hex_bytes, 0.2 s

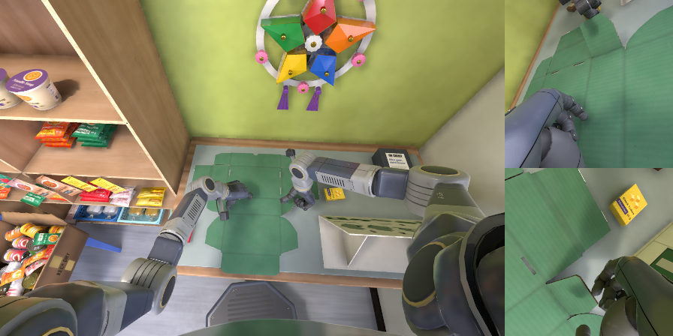R 141 778 340, -48 84 -25, 83 53 17, 25, tips 16 16 107, 18 68 102, 6 44 74, -10 40 66, -21 39 60. L -51 824 365, 0 100 1, -89 1 -46, 53, tips 15 1 124, 13 -90 125, 6 -44 72, -10 -40 64, -21 -39 57. Base. Head -6 57. Camera 1689, 0 84 54, 100 0 0

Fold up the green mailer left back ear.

7EF7788068DF7356D3BEE8008008007FF811807800800800800800800800800800800800800800800800A6A8008138018008008008007FF7E08018017E08078007F0800800800800800
